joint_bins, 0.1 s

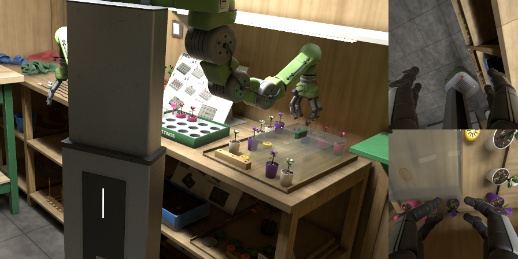R joints 27 37 23 58 122 144 34, 599 -466 969, 11 -6 -99, 49 87 0, 42, tips 18 -29 146, 18 29 147, -18 28 146, -18 -29 146. L joints 46 -33 93 56 113 157 -164, 332 460 948, 0 0 -100, 64 -77 0, 126, tips 18 74 147, 18 -74 147, -18 -74 147, -18 74 147. Torso joints 707. Base. Camera -1144 -560 1473, 90 29 -33, 33 -94 8

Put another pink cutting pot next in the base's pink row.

133 139 119 120 136 117 131 85 128 128 128 128 128 128 128 128 128 128 128 128 128 128 128 128 128 128 128 255 128 128 128 128 128 128 128 128 128 128 128 128 128 128 128 128
